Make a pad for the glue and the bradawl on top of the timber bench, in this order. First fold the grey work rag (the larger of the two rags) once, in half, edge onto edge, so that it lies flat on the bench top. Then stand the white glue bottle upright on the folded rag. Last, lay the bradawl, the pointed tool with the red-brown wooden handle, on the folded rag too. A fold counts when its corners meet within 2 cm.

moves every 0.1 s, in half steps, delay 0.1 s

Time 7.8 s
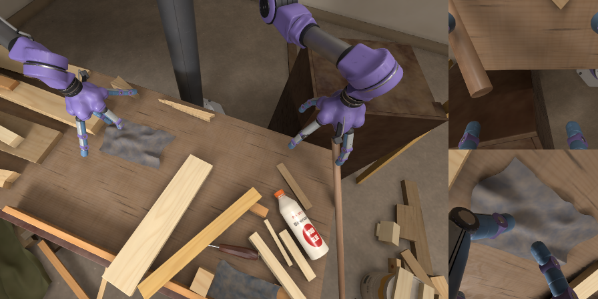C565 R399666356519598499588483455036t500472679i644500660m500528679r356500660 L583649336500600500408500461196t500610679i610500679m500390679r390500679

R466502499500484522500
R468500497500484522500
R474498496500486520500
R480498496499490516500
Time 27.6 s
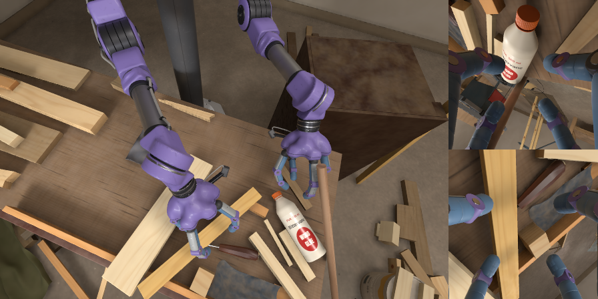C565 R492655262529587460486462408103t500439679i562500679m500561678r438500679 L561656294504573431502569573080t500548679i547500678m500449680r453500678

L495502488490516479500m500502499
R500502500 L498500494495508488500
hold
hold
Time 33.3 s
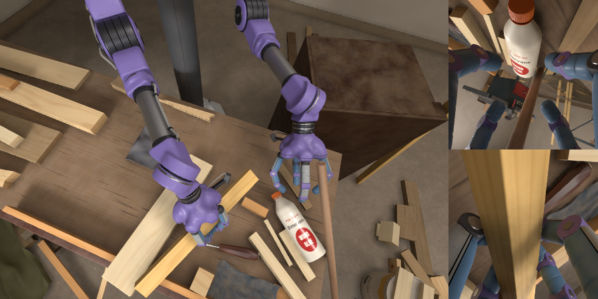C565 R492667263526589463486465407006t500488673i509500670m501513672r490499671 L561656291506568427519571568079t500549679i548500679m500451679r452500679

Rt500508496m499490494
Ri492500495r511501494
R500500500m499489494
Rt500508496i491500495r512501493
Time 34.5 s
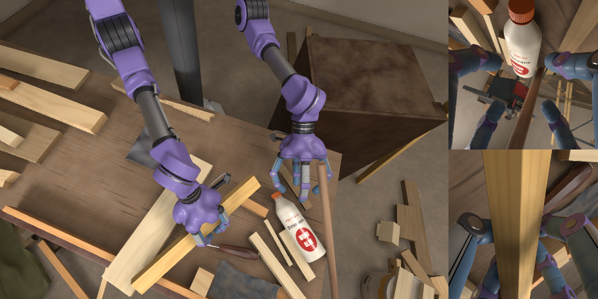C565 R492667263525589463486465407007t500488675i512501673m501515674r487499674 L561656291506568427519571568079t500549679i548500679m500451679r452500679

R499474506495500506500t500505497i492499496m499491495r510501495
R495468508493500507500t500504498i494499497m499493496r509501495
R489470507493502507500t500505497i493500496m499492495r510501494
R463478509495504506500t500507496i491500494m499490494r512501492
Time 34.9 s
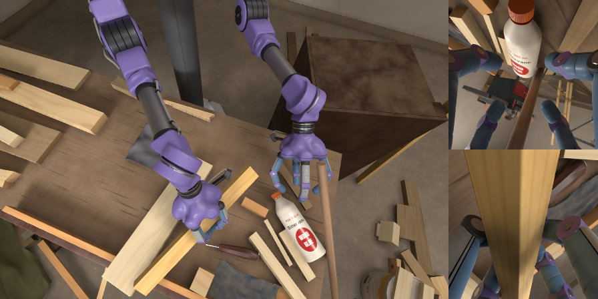C565 R490661264522588459488461409005t500489675i511500673m501513673r488499674 L561656291506568427519571568079t500549679i548500679m500451679r452500679

R453488510498506504500t500509494i488500492m499487492r515501490
R468496507
R492498501500500502500t500509495i487500493m499486492r516501491
hold
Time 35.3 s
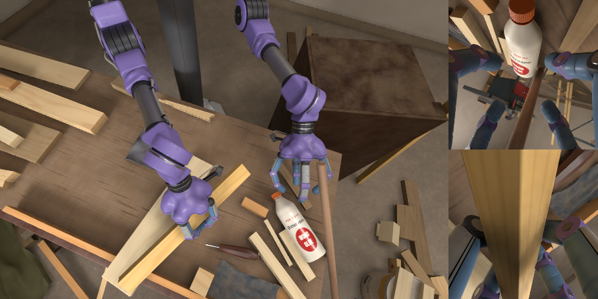C565 R484660265519588457486459410003t500490674i510501672m500512673r489500673 L561656291506568427519571568079t500549679i548500679m500451679r452500679

Ri488499492
R500500500500500500500t500510495i487499492r516500490
Rt500510494m500486491
hold
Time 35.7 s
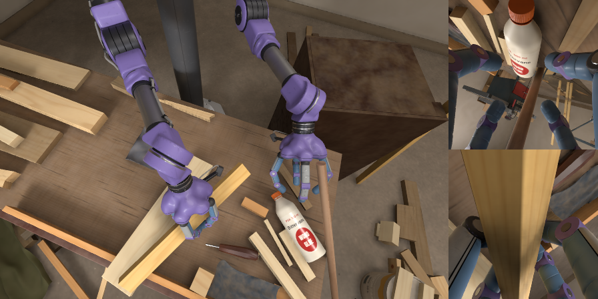C565 R484660265519588457487459410003t500490675i510500673m500512673r489500674 L561656291506568427519571568079t500549679i548500679m500451679r452500679

Rt500510493i486500491m500485491r517500489
Rt500504497i495500497m499494497r508501495
Rt500498501i503500502m499502502r500501501
Rt500495503i508501504m499506504r495501503
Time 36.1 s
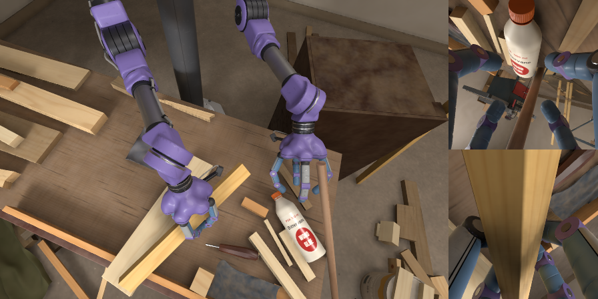C565 R484660265519588457486459410005t500488675i511500674m500513674r488500675 L561656291506568427519571568079t500549679i548500679m500451679r452500679

Rt500496502m499505502
Rt500500499i501500501m499500500r501501499
Rt500508495i489500493m500489493r513501492
R492496503t500511494i484499491m500484491r518501490
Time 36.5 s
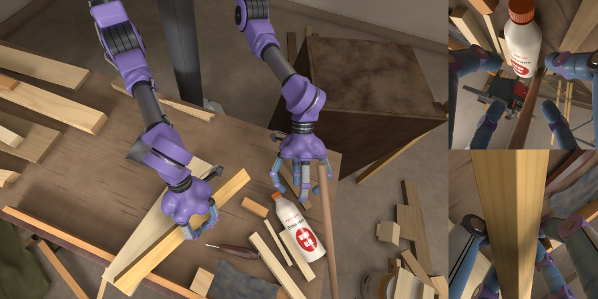C565 R484660265519588457486459410008t500488675i513501675m500515675r486499676 L561656291506568427519571568079t500549679i548500679m500451679r452500679

R471488508496504504500t500505498i493499496m499491496r510501495
R451484512495506506500t500505498i493499497m500492496r510500495
R441482513493508509500t500507497i491499495m500490494r512500493
R443488511495508508500t500509495i488499493m500487492r515501491
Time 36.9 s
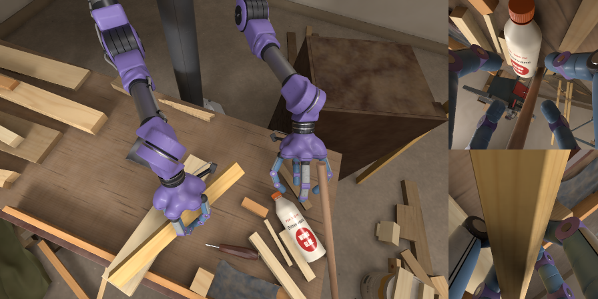C565 R475657267514587454485456412004t500490675i510501674m500513674r489500675 L561656291506568427519571568079t500549679i548500679m500451679r452500679

R466494507t500510494i486499491m500485491r517500489
Rt500510493i485499490m500485490r518500488
Rt500511493i485499490m500484490r518500488
R500500500500500500500t500508495i489499493m500488493r514500491
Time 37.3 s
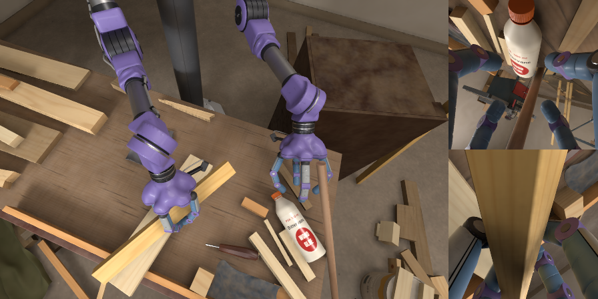C565 R471657268512587452484454412002t500490675i510501674m500512674r489500675 L561656291506568427519571568079t500549679i548500679m500451679r452500679

Rt500502499i498500499m499497498r505501497
Rt500496502i506500503m499506503r496501502
Rt500496502i506500503
hold
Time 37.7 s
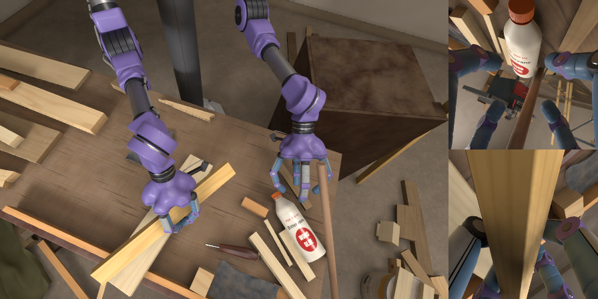C565 R471657268512587452484454412010t500487677i514501676m500516676r485500677 L561656291506568427519571568079t500549679i548500679m500451679r452500679

R492498503t500501499i499500499m500498499r503501498
R469502509t500506497i492500496m500491496r510501495
R443506513498502502500t500509495i487500492m500486492r516501491
R427508514t500507497i491499495m499489494r512501493
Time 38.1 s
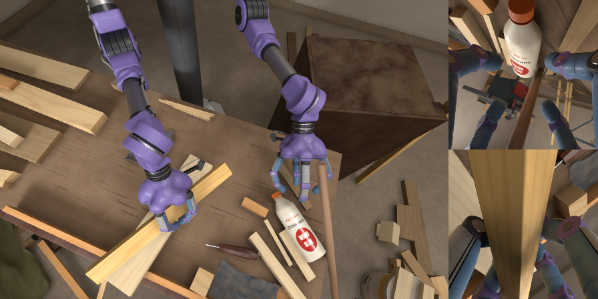C565 R464657269511587452484454413004t500490675i511501674m501514675r488499676 L561656291506568427519571568079t500549679i548500679m500451679r452500679

R425508516498502502500t500504499i495499498m499494497r508501496 L498506498
R423508516498502504500t500504498i494499497m499493497r509500495 L493522493
R423508516498502504500 L489540487500498500500
R425510516498502502500i494499497r509500495 L487548485
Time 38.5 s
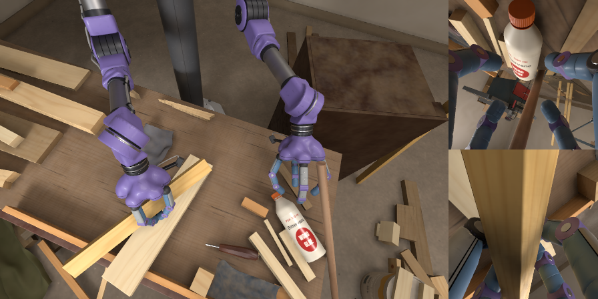C565 R448659272509586450483452414004t500490676i511501675m501513675r488499676 L560660290507568427518571568079t500549679i548500679m500451679r452500679

R427514516498502502500t500503498i496499498m499495497r507501496 L485546485
R441518513t500503499m499496498r506501497 L489538487500498498500
R457520510t500502499i497499499m499497498 L491532491
R468524507i498499499m499497499r505501498 L493526493
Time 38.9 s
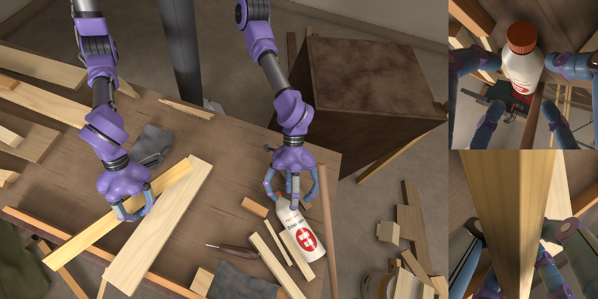C565 R435663275508586449483451415005t500489676i511501675m501514675r487499676 L557669287508568427518571568079t500549679i548500679m500451679r452500679

R474530506t500502499i498499499m499498499r504501498 L493522493
R478532504500500502500t500501500i499499500 L493522493
R482526503i500499500m499499500r503501499 L496520494
R490512503t500501500 L498510496
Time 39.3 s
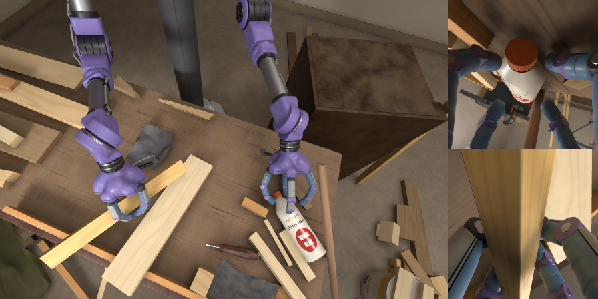C565 R431669276507586449483451414006t500488677i512500676m501514676r487499677 L556673285508568427518571568079t500549679i548500679m500451679r452500679

R496502502i501500500m499500500r502501499
Rt500499500i501500501m499501500r501501499
Ri502499502m499501501r501501500
Rm499501501r500501500
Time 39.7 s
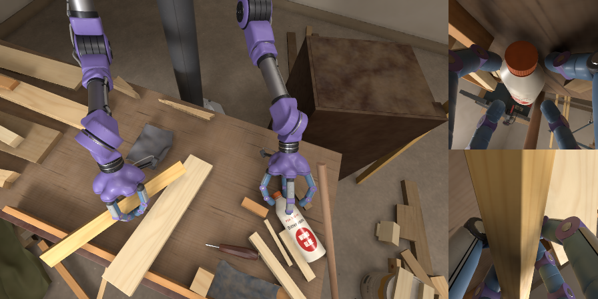C565 R430670276507586449483451414009t500487677i514500677m500516677r486499678 L556674285508568427518571568079t500549679i548500679m500451679r452500679

Rr501501500
hold
R500496500t500500501i501500500r501501500
Rm500501500
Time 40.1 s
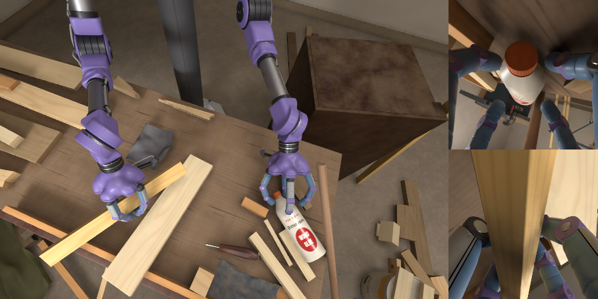C565 R430670276507586449483451414010t500487678i515500678m500517678r485499678 L556674285508568427518571568079t500549679i548500679m500451679r452500679

hold
Rt500499500r501501499
Ri501500500
Rt500497500i501500501m500498500r499501500
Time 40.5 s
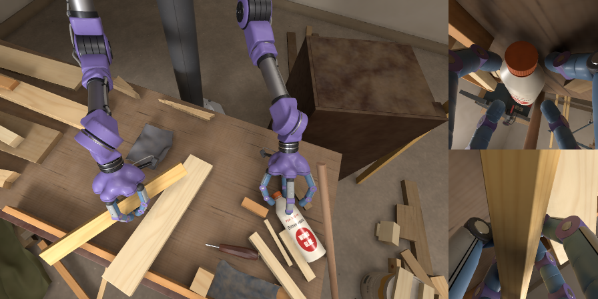C565 R430669276507586449483451414013t500486678i516500678m500518678r484499679 L556674285508568427518571568079t500549679i548500679m500451679r452500679

Rt500495501i503500501m500500501r497501501 Lt500497500i498500500m500503500r502500500
R500504500t500484501i514500501m499513501r484502500 L500500502t500488500i489500500m500513500r511500500
R500510500t500476500i525500500m499528499r471502498 L498500504t500488500i489500500r511500500
R500516500t500467500i531500500m499543497r463502496 L497502506t500488500i488500500m500513499r512500500
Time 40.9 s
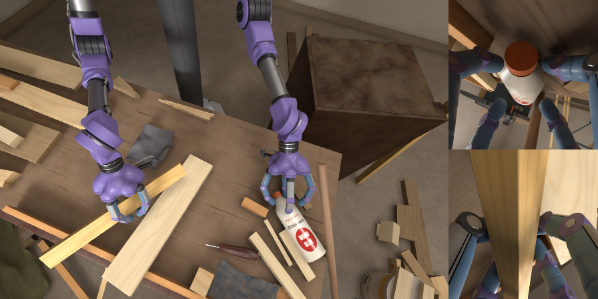C565 R430670276507586449483451414041t500470679i528500679m500530679r468499679 L556674286508568427518571568059t500539679i540500679m500460680r460500679

R500516500t500469499i534500500m499545495r455502493 L497500506t500498499i497500499m500504498r503500499
R500518502t500478499m500523499r469501497 Lt500494498i492500497m500509497r508500497
R500516502t500490500m500505502r484501500 Lt500491496i487500495m500513495r513500495
R500514502t500496501i508499501m500495503r496501503 Lt500489496i486500495m500514495r514500495
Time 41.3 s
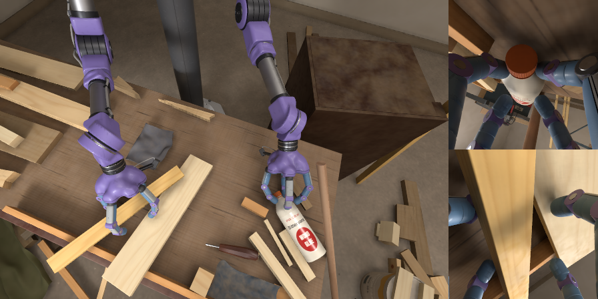C565 R430673276508586449483451415110t500438679i558502678m500567677r427501675 L555674286508568427518571568041t500532677i533499677m500471676r470500676

R498514504t500501500i504498501m500499501r502500503 Lt500492497
R497512506t500506499i493498500m500495500r510499502 Li488503495
R495510506t500509498i491497499m500491499r516499501 Lt500494498i488504495m500503500
R495510506t500498500i503496501m500499500r506499501 Lr501500500
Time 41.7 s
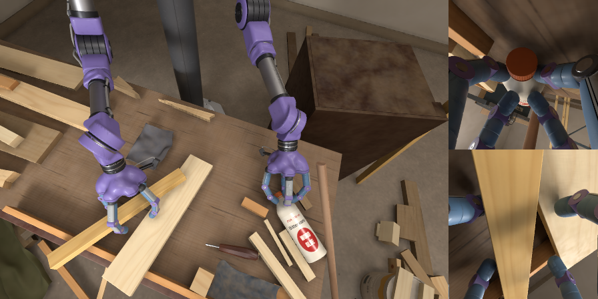C565 R430674277509585449483451415099t500442678i558504678m500561678r434500678 L555674286508568427518571568029t500529677i532498677m500480673r479500673

R493510507t500494501i505495501r503500501 Lm500501500
R493508507t500494501i506494501 Lt500495498i490504496m500499500r499500501
R495508506i505493501 Lt500496499i492504497m500497502r497500502
R497506508 Lt500497499i493504497m500495502r496500502
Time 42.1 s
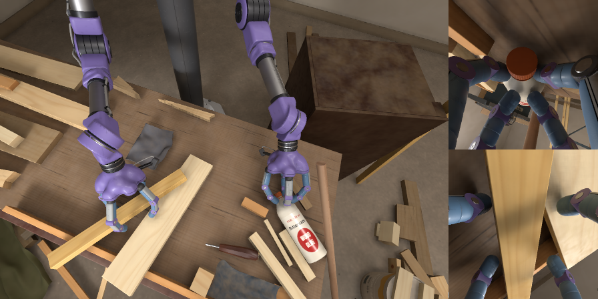C565 R429674278508585449482451415106t500437679i563504678m500563678r437500679 L555674286508568427518571568030t500530678i531498678m500480674r478500674

R497506508i502492501 Lt500498499i495504498m500495502r495500502
R495506506i501492501 Lt500498499i496503499m500495502r495500502
R495504506i499492501 Lt500499500i497503499m500496502r495500502
R497504508 Lt500498499r497500501
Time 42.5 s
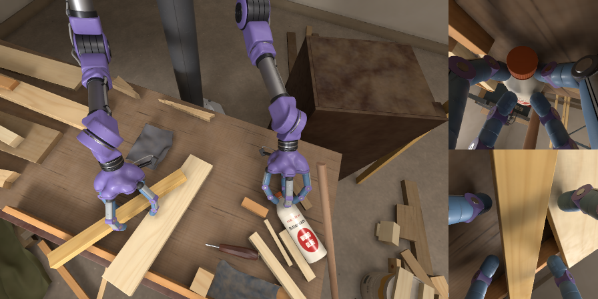C565 R428673279508585449482451415106t500437679i567500679m500563678r437500679 L555674286508568427518571568037t500531678i532499678m500474676r472500676

R497504508i497494500
R495506508i496495500
R495504506i495496500 Lt500497499i495503498m500501500r501500500
R495504506i495497499 Li494503498m500502499r502500500
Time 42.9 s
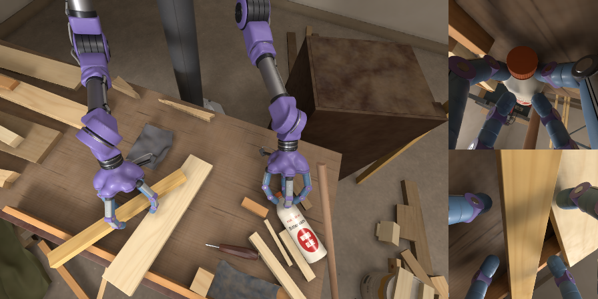C565 R428673280508586449483451415106t500437679i566498680m500563678r437500679 L555674286508568427518571568037t500530678i532499678m500473677r471500677

R495502506i494497499
R495502506i495498499 Lm500501500
R495504506i496499500 Li496503498m500499500r499500500
Ri497500500 Lt500498500m500498501
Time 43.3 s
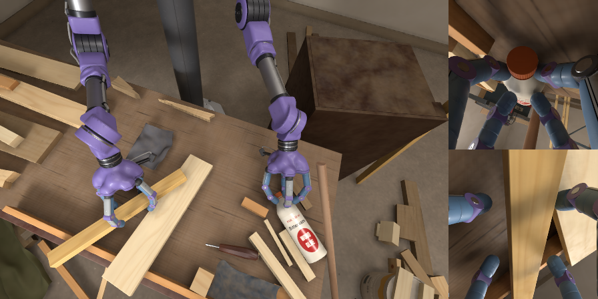C565 R427673281508586449483451415106t500437679i563497679m500563678r437500679 L555674286508568427518571568036t500530678i532499678m500475676r473500677

R494504504i497501500 Lt500499500i497503499m500497501r498500501
R495502506 Li498503499r498500501
R495502506i497501500 Lm500498501r498500501
R496502504 Lt500499500i499502500m500498501r498500501
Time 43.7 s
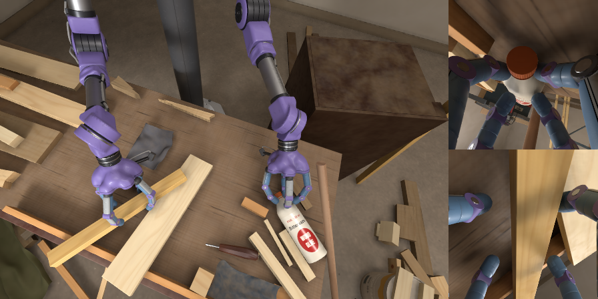C565 R426673282508586449483451414106t500437679i561499679m500563678r437500679 L555674286508568427518571568039t500530678i532499678m500472677r471500677

R496500504i500501500 Lt500501500r498500501
Li500502500m500498501
Li500501500r498500500
Ri501500500 Lt500499500r499500500
Li498501499m500501499r501500499
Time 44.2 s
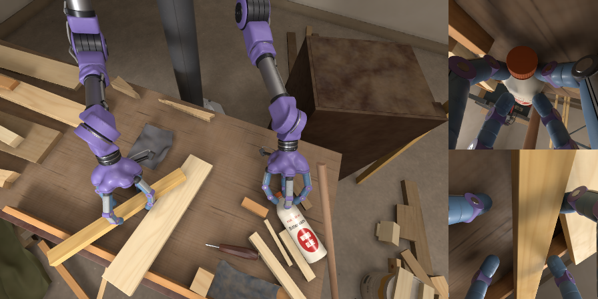C565 R425673283507586449483451414106t500437679i561500679m500563678r437500679 L555674286508568427518571568042t500531678i532499679m500470678r468500678

Lt500498499i497501499m500502499r502500499
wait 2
Lt500498500i497502499m500502500r502500500
Lt500497499i496502498m500502499
R500502500
Lt500498500i497502499m499500500
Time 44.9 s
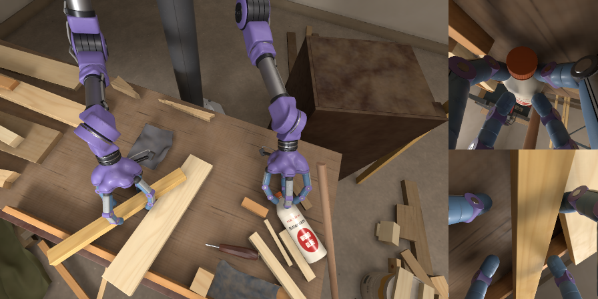C565 R425673283507586449483451414106t500437679i562500679m500563678r437500679 L555674286508568427518571568037t500530678i532498678m500473677r471500677

Lt500499500i498502500m500498501r499500501
Li499502500r498500501
Lm500498501
Lt500500499m500498501
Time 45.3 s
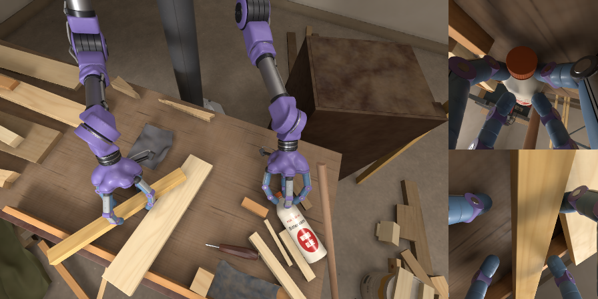C565 R425674283507586449483451414106t500437679i562500679m500563678r437500679 L555674286508568427518571568039t500530679i532499679m500472678r470500678

Li499502500r498500500
hold
Lt500499500r499500500
Lt500498500i498501499m500501499r501500500
R500494500 Lt500496499i495501497m500504498r505500498
R502474498 Lt500492497i489501495m500510496r510500496
R504454496 Lt500489495i483502492m500514493r515500493
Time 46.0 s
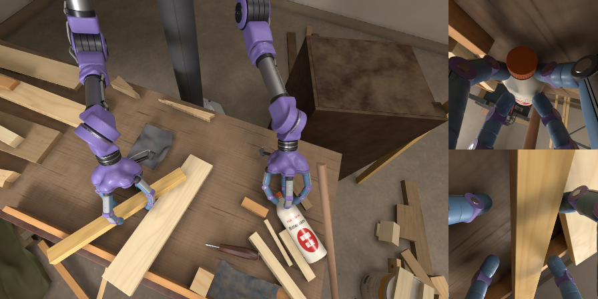C565 R425673283507586449483451414106t500437679i562500679m500563678r437500679 L555674286508568427518571568037t500530678i532498678m500473677r471500677

R504440496 Lt500489495m500512494
R507438493500500498500 L500498504i483504493
R523440488500498494500 L497496516498502502500m500502500r502500500
R545448482497494488500 L495498531498504504500i485504493m500499501r500500501
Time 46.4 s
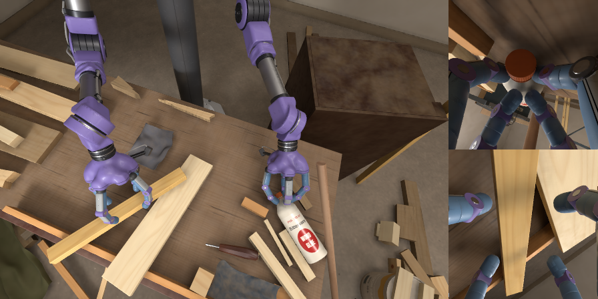C565 R427660282508586449483451415106t500437679i562500679m500563678r437500679 L555674287508568427518571568021t500526677i530496678m500486671r484500671

R570466474494490480500 L493500541499504506500t500493497i487505494m500498502r498500502
R586484471494488472500 L492500545499506506500t500495498i489505495m500496502r496500502
R594492470493486468500 L490502549499506506500t500496499i490505496m500496503r495500503
R594490472493488468500 L490502553497508506500t500496499i492505497m500495503r494500503
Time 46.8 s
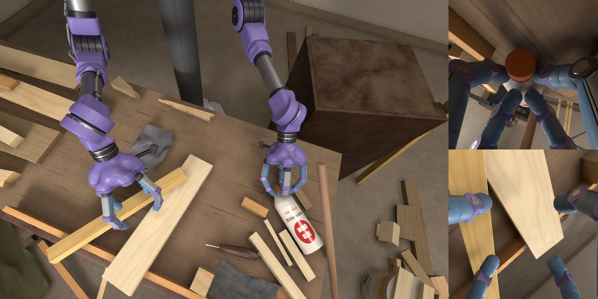C565 R443654276525581447481451415106t500437679i562500679m500563678r437500679 L553674296502568426518572567024t500527677i530496678m500483673r483500673

R594490474495490466500 L489502557497508506500t500497498i494504497m500495502r495500502
R594490472495490464500 L489504559499508508500t500498499i496504499m500496502r496500502
R592490472495492464500 L485504559499508506500t500499500i498504500m500496502r496500502
R592488470495496464500 L485504559500508506500m500498501
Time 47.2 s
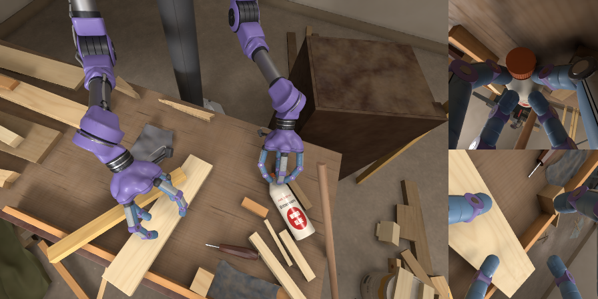C565 R464651270548571448476453415106t500437679i562500679m500563678r437500679 L550674308495566425518574564029t500526677i527496678m500478676r477500676

R594488466495498464500 L485504559500508506500i499504499m500498501r498500501
R589496461493502466500 L485504557500506504500i499504499r498500501
R587506455490506473500 L483504558500506504500t500500501i499504500m500498501
R582520451486508481500 L483502558500506504500i499504500r498500501
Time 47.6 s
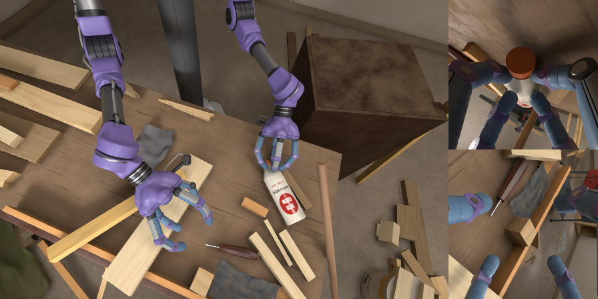C565 R484649262563555446465458416107t500437679i562500679m500563678r437500679 L547674320490566425519575563030t500526678i528496678m500476677r474500677

R576540452480510498500 L485504557500506504500i499503500m500498501
R563552461475510512500 L483504558500506502500i499503500
R544550476476506522500 L485504555500506502500i500503500r499500501
R525536488480504522500 L488504545t500501500
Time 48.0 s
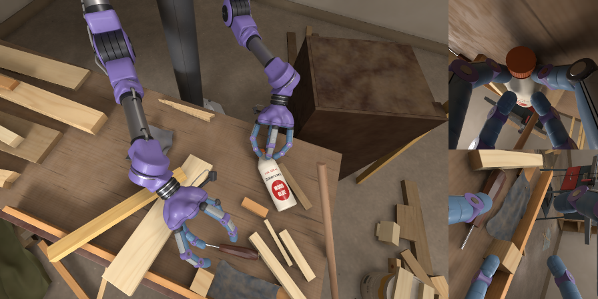C565 R499657253560547436462446425107t500437679i562500679m500563678r437500679 L543674332487565425520576562032t500526679i529497679m500474678r473500678

R512520497487502515500 L492504525502504502500
L497504508502502502500t500499500i498503500
hold
hold
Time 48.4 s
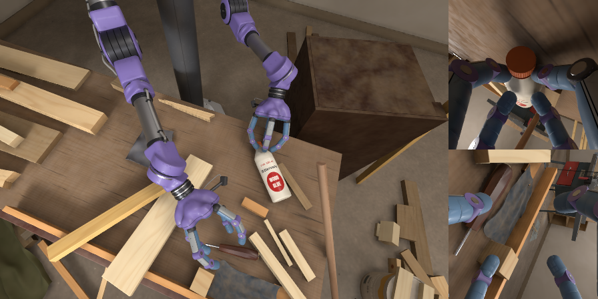C565 R501660252556547431466437430107t500437679i562500679m500563678r437500679 L542674337485565426520576563032t500526679i529496679m500474678r472500679

hold
hold
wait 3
R501518492500502498500 Lt500501500
R503536488498502498500 Lt500508501i506504500m500493502r493500501
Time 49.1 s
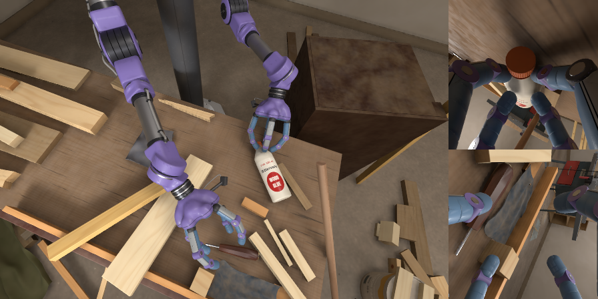C565 R501661252556547431466437430107t500437679i562500679m500563678r437500679 L542674337485565426520576563032t500526679i529496680m500474678r472500679

R503542488498502498500 Lt500521502i522504501m500475503r477500502
R501536492 L502498500t500533501i529503500m500463501r465500500
R500530494 L512482499t500532499i532503500m500467499r469500499
R500524498 L524464496t500522498i522501498
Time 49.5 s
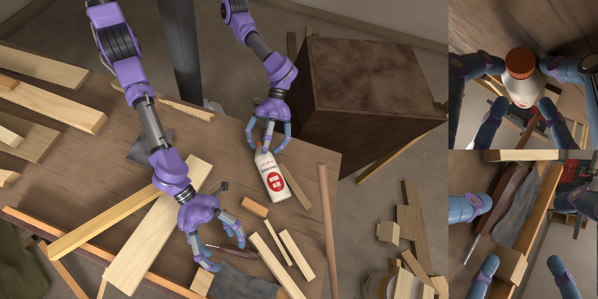C565 R501669249556545430464437431107t500437679i562500679m500563678r437500679 L542673337485565426520575563085t500550680i552500680m500446681r446500680

R502520502 L530456496502502500500t500517499i512500499
R504518506 L529454492506502498500t500506499
R509510509 L525462482516504495500t500501500i501500500
R511506513 L518470472525506492500t500498500
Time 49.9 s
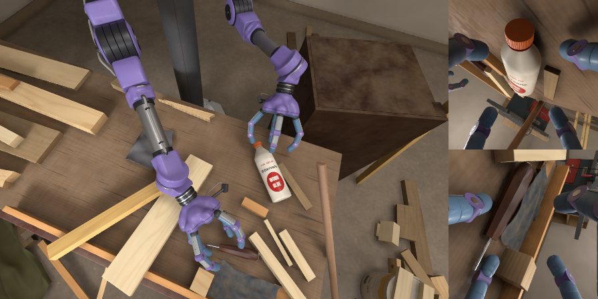C565 R502673250555545430464437431107t500437679i562500679m500563678r437500679 L548665335485568428521573565118t500570678i568500679m500433679r433500679

R509504515 L513478465533508487500
R507500515502502502500 L509484461539508485500
R507500517 L503488460541508485500t500499500
R510500519502500502500 L497490460541508485500
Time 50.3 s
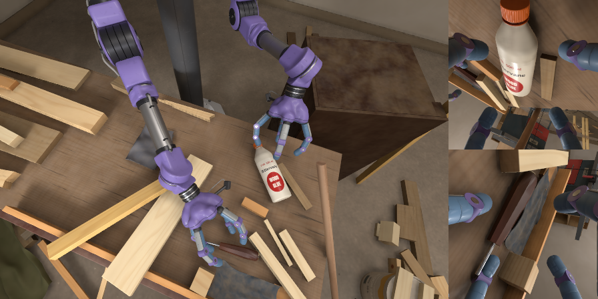C565 R504673253554547430465437430106t500437679i562500679m500563678r437500679 L551661329488584448531553579117t500569679i568500679m500432679r433500679

R510500523 L489494461539506485500
R512500525502500502500 L483496461537506485500
R516500525504500502500 L481498465533508487500
R516500523504500502500 L482498471529506488500
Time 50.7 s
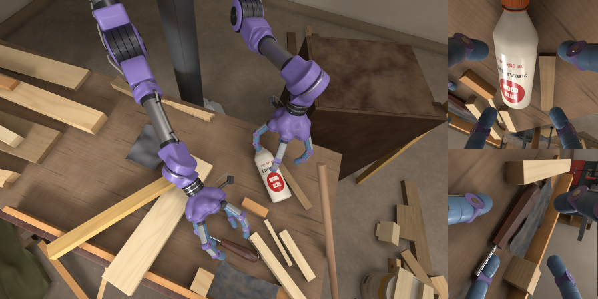C565 R506673258554549431465438429106t500437679i562500679m500563678r437500679 L548661321495596473539526588116t500568679i568500679m500432679r433500679

R516500523504500504500 L486500475525504490500
R516500521 L486500477519504490500
L491500485513504493500
R504500504 L493500491510502495500
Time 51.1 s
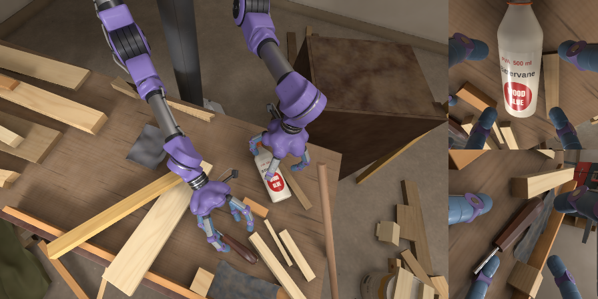C565 R510673262553551432467439428106t500437679i562500679m500563678r437500679 L546661317501600491544508590116t500568679i568500679m500432679r433500679

hold
hold
hold
R500500500
